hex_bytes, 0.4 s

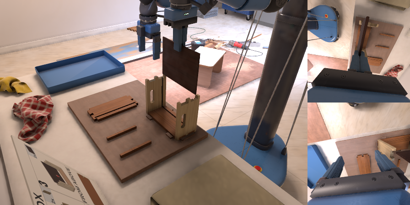R -23 396 951, 0 100 0, 58 0 -82, 94. L 82 298 761, 1 100 -1, -82 1 -57, 5. Base. Camera 617, 0 56 83, 100 1 0

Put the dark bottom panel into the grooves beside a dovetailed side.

8008008008008008000007EE81C84D800800800FEE800800800
